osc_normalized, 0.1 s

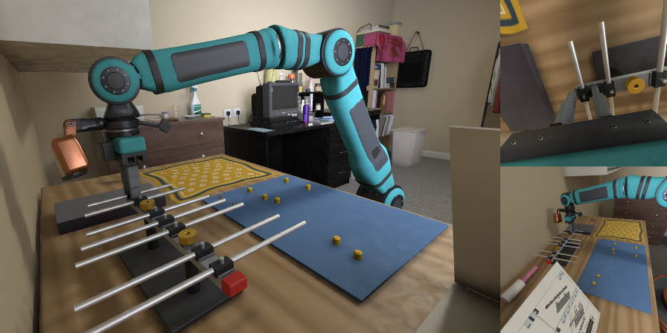R 854 -328 105, 0 0 -100, 19 98 0, 30. Base. Camera 1112 200 303, -75 -60 -27, -62 79 -3

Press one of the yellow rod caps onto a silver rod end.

[0.000, 0.006, -0.001, 0.000, 0.000, 0.000, 0.53, 0.000, 0.000, 0.000]
